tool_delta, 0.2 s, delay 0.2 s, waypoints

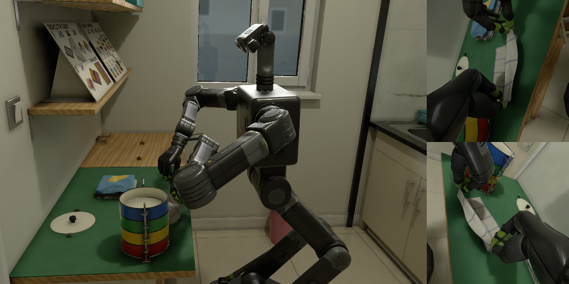R -151 611 1365, 1 99 -10, -56 -8 -82, 0, tips 15 39 123, 19 52 125, 5 46 125, -12 47 122, -28 49 109. L -91 619 1207, 3 96 -27, 88 -15 -44, 0, tips 14 -39 125, 21 -51 126, 3 -47 125, -13 -47 121, -28 -49 110. Base. Camera 700, 1 31 95, 100 -3 0

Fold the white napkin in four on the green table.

R494509505501500501500t503522490i500488494m499494497r500500500l500500500 L496495502498498509501t505470485i498519491m501507496r500500500l500500500 B500500500
